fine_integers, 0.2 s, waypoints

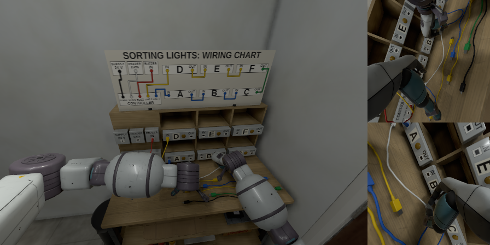R 774 -241 41, 30 -37 -88, 86 50 8, 4, tips 24 39 133, 27 73 135, 9 55 84. L 611 14 112, 20 43 -88, -91 42 0, 85, tips 21 14 152, 21 -129 153, 9 -54 93. Base. Head 0 29. Camera 156 0 695, 88 0 -48, 0 -100 0
77428,-24083,4127,13540,22954,-2361,400,2403,3934,13305,2685,7275,13507,883,5472,8393,61143,1445,11193,-14522,22824,3605,8523,2126,1383,15181,2121,-12944,15274,862,-5415,9283,0,0,0,-12,5008

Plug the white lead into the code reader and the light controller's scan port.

77325,-24183,4827,13667,22922,-2394,116,2422,4093,13278,2693,7070,13401,884,5473,8407,61122,1431,11200,-14439,22931,3590,8506,2116,1393,15200,2125,-12985,15280,848,-5401,9323,-30,-31,-1,-12,5011
